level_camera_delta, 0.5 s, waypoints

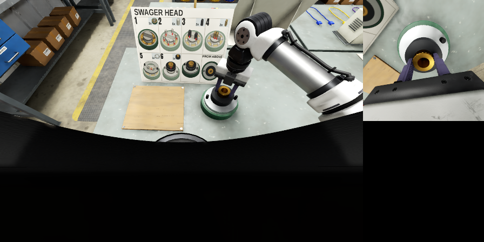R 178 393 340, 0 100 0, 87 0 -49, 49. Base. Head 0 63. Camera 485, 0 89 45, 100 0 0

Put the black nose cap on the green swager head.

R501502499500566500490 B500500500
